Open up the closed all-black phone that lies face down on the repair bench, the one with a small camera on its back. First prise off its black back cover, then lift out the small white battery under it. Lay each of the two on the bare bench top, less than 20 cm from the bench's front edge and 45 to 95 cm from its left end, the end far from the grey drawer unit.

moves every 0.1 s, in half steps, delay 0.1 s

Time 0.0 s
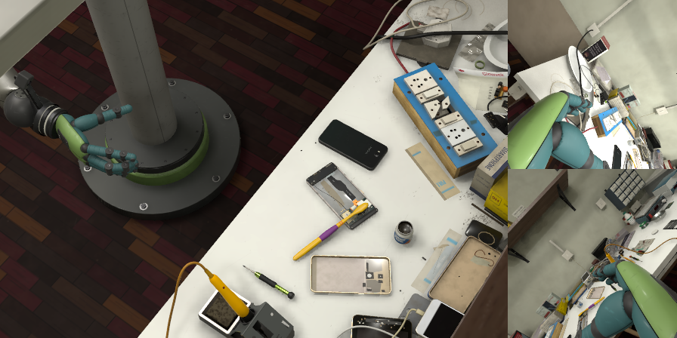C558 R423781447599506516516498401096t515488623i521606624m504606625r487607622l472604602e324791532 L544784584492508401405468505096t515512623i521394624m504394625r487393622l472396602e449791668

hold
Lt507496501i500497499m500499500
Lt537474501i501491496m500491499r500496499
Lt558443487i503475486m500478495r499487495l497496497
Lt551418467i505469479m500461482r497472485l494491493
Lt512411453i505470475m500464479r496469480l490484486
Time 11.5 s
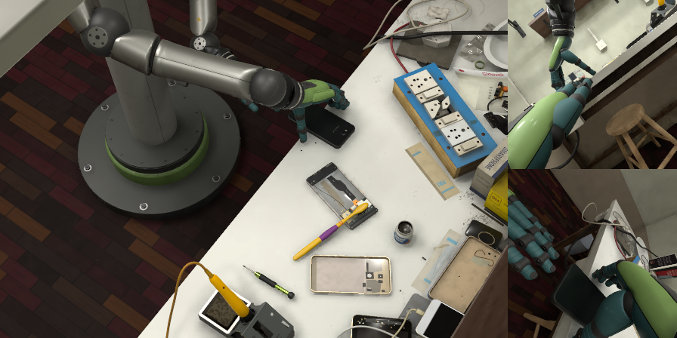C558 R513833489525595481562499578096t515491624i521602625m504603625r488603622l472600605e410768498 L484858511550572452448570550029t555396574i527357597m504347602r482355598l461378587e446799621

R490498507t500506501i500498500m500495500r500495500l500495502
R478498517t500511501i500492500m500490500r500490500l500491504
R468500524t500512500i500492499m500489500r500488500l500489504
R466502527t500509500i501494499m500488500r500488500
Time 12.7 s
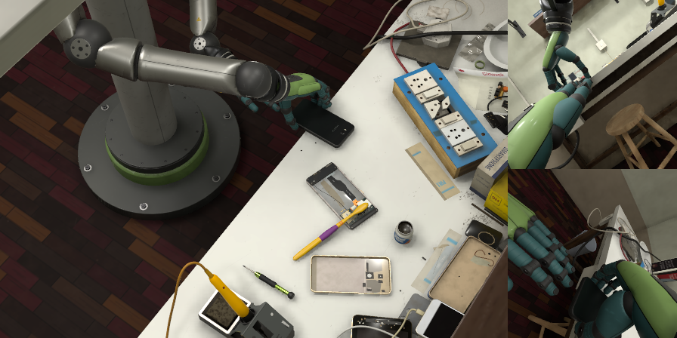C558 R506834494525595481562499578064t515509625i521588626m504588625r488584622l473583611e400774497 L484858511550572452448570550029t555396574i527357597m504347602r482355598l461378587e446799621

hold
hold
Ri500484499m501487498r500496500
hold
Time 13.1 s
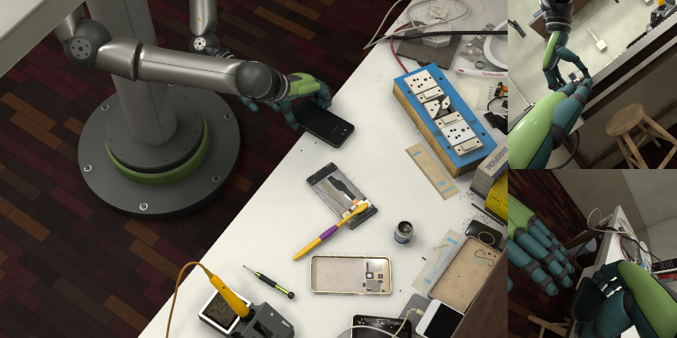C558 R506834494525595481562499578063t515509625i521587625m504587625r488582622l472583609e400774497 L484858511550572452448570550029t555396574i527357597m504347602r482355598l461378587e446799621

hold
L502500499
L505500496
L508500493
L508500491
L507500494l500499499
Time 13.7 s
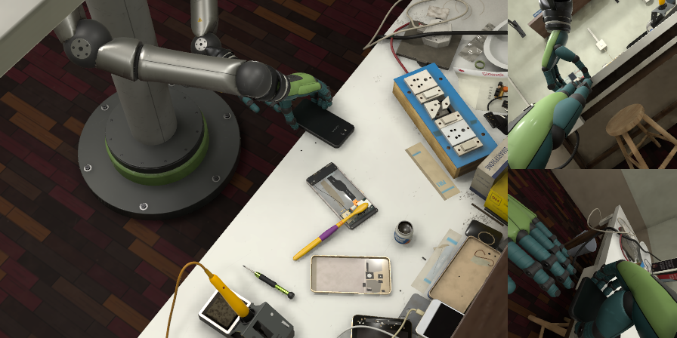C558 R506834494525595481562499578063t515509625i521587625m504587625r488582622l472583609e400774497 L485858510550572452448570550029t555396574i527357597m504347602r482355598l461378586e446799620

L507500494
L507500494l499499498
L507500496l499498497
L505500496
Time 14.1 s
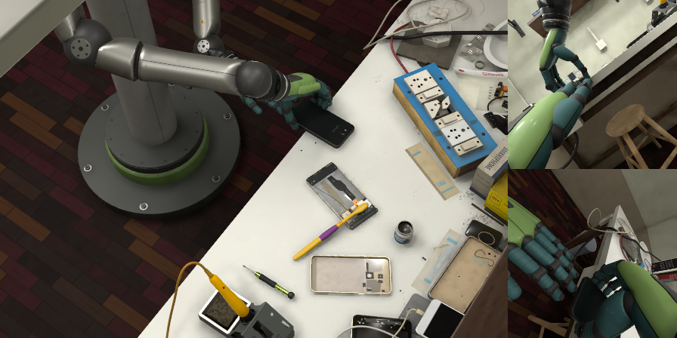C558 R506834494525595481562499578063t515509625i521587625m504587625r488582622l472583609e400774497 L486858509550572452448570550029t555396574i527357597m504347602r482355598l460377586e447799619

R500500500t500528495 L500500500m500499500l500498498
hold
Lm500500501l500499498
Lm500501501
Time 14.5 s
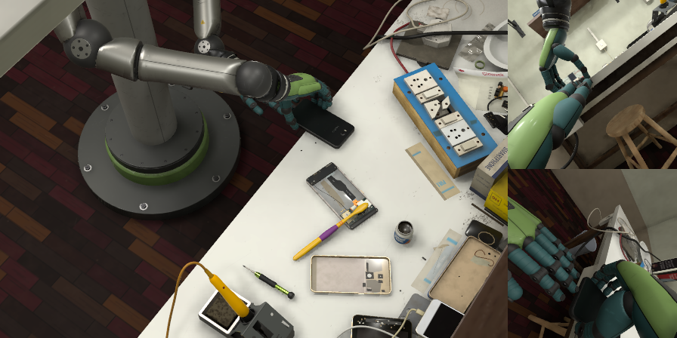C558 R506834494524595481562499578063t515509624i521587625m504587625r487582622l472583609e400774497 L486858509550572452448570550030t555396574i527357597m505346601r482355598l460376584e447799619

Ll500501500
Ll500501501
hold
L499506502
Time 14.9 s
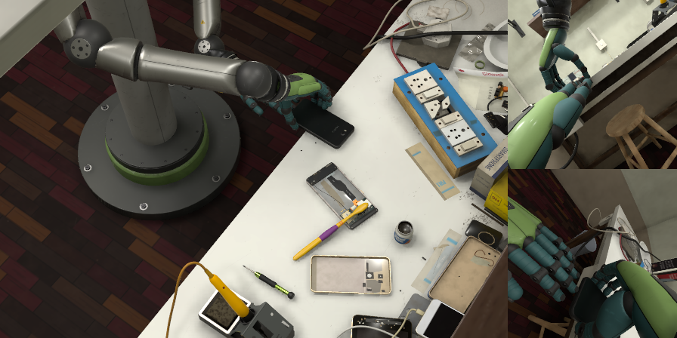C558 R506834494525595481562499578063t515509624i521587625m504587625r487582622l472583609e400774497 L486858509550572452448570550030t555396574i527357597m505347602r482355598l460377585e447799619

L497512503
L498516501
L500516500
L502508499
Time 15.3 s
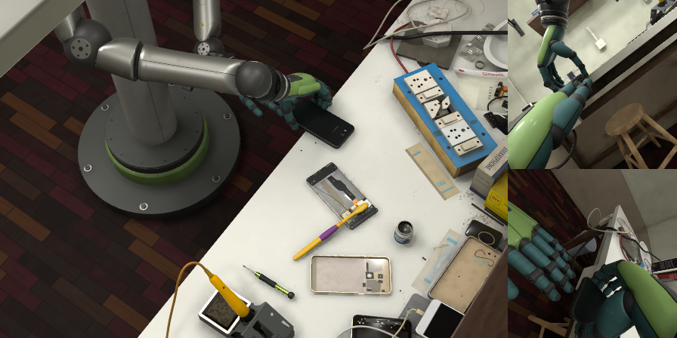C558 R506834494525595481562499578063t515509624i521587625m504587625r487582622l472583609e400774497 L486861509550572452448570550030t555396574i527357597m505347602r482355598l460377585e447799617

L503500497
L503490497
L502484499
L501488502
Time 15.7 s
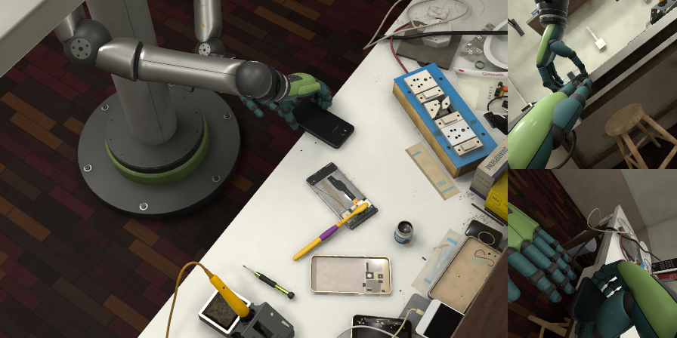C558 R506834494525595481562499578063t515509624i521587625m504587625r488582622l472583609e400774497 L486860508550572452448570550030t555396574i527357597m505347602r482355598l460377585e448799617

L500496500
L503500497
L508500493
L507500494
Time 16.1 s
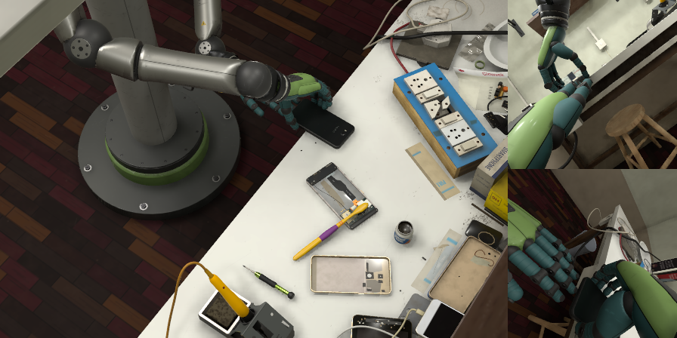C558 R506834494525595481562499578063t515509624i521587625m504587625r487582622l472583609e400774497 L487859508550572452448570550030t555396574i527357597m505347602r482355598l460377585e448799618

hold
hold
L507498496m499500500
L510500493
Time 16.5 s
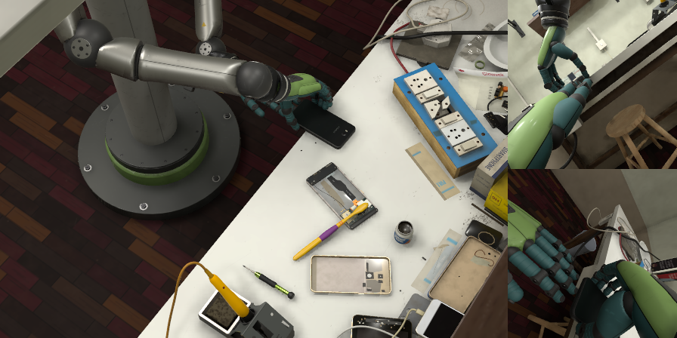C558 R506834494525595481563499578063t513509624i521586625m504587625r487582622l472583609e401774497 L487859508551571452449570549030t555396574i527357597m505346602r482355598l460377585e448799617

hold
R497500503 L507504496m499501501
R497498505
R497498503t505529496i501486499r500496499 L505506496m498502502
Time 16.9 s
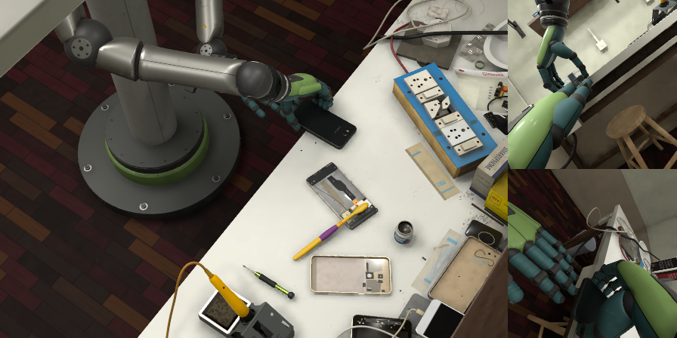C558 R506834494525595481563499578063t512508624i520586625m504587625r487582622l472583609e401774497 L488859507551571451449571549030t555396574i527357597m505345600r482355598l460377585e449798616

R497496503 L505506496m498503503
L505506496
hold
L504504499
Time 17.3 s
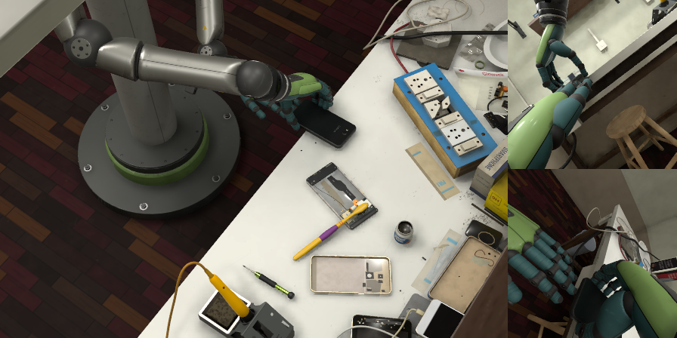C558 R506833493525595481563499578063t514508624i521586625m504587625r487582621l472583609e401774496 L488860507552570451450571549031t555396574i527357597m505344598r482355598l460377585e449798615

hold
Lm498504505
hold
L505504496m498504506
R497496505 L505506496m498505507
L505506496m498507508
